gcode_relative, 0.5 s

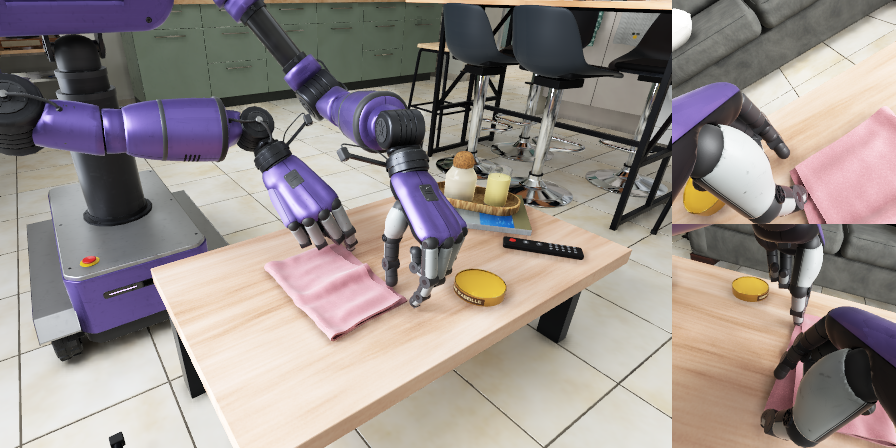R 666 422 35, 1 41 -91, 100 -8 -2, 30, tips 26 43 218, 37 122 220, 3 76 130, -18 70 116, -37 68 104. L 913 427 36, -2 -18 -98, -100 3 2, 30, tips 26 -43 217, 27 -121 220, 11 -76 130, -17 -70 116, -37 -69 104. Camera 1441 -99 584, -73 49 -48, 55 83 0

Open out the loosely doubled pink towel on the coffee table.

T1 G91 G1 X0.4 Y-0.3 Z-11.5 A0.0 B0.0 C0.0 S29.7
T1 M100 (index) -2.9 -0.3 0.1
T1 M100 (middle) 2.7 0.1 0.0
T2 G91 G1 X-0.2 Y0.6 Z-10.5 A0.0 B0.0 C0.0 S29.8
